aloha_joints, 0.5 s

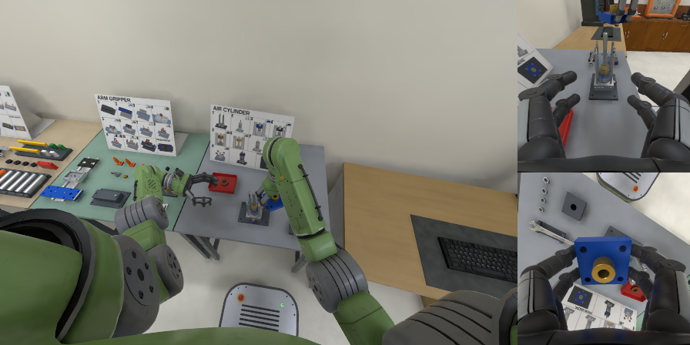R joints -29 -18 80 54 113 156 23, 433 1 216, 0 0 -100, -49 87 0, 62, tips 18 -39 146, 18 39 146, -18 39 146, -18 -39 146. L joints 39 16 45 8 134 -165 41, 461 259 160, 0 -97 -26, -100 0 0, 72, tips 18 44 147, 18 -44 147, -18 -43 147, -18 44 146. Torso joints 811. Base. Camera 106 13 828, 58 8 -81, 14 -99 0
[0.674, 0.284, 0.790, 0.138, 2.342, -2.878, 0.719, 0.57, 0.018, 0.044, 0.147, 0.018, -0.044, 0.147, -0.018, -0.043, 0.147, -0.018, 0.044, 0.146, -0.513, -0.322, 1.391, 0.951, 1.977, 2.719, 0.403, 0.49, 0.018, -0.039, 0.146, 0.018, 0.039, 0.146, -0.018, 0.039, 0.146, -0.018, -0.039, 0.146, 0.811, 0.000, 0.000, 0.000]

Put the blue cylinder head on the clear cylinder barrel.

[0.674, 0.283, 0.791, 0.137, 2.343, -2.878, 0.719, 0.57, 0.018, 0.044, 0.147, 0.018, -0.044, 0.147, -0.018, -0.044, 0.147, -0.018, 0.044, 0.147, -0.589, -0.101, 1.240, 0.911, 1.893, 2.806, 0.722, 0.37, 0.018, -0.020, 0.142, 0.018, 0.011, 0.139, -0.018, 0.011, 0.139, -0.018, -0.010, 0.139, 0.811, 0.000, 0.000, 0.000]
